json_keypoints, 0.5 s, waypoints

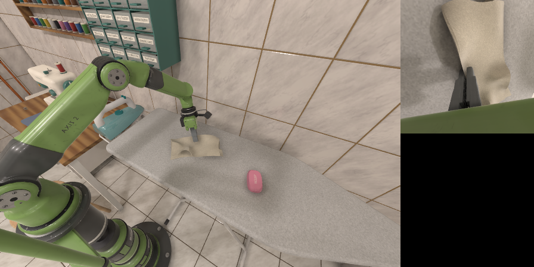R 471 -192 881, -15 -30 -94, -83 -48 29, 2. Camera 71 -440 1390, 63 35 -70, 49 -87 0
{"arm": {"points": [489.6, -155.5, 994.0, 480.2, -186.7, 878.0, 462.0, -197.4, 884.5]}}

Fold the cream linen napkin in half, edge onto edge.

{"arm": {"points": [490.0, -155.6, 994.1, 482.3, -186.5, 877.8, 462.4, -198.2, 884.7]}}
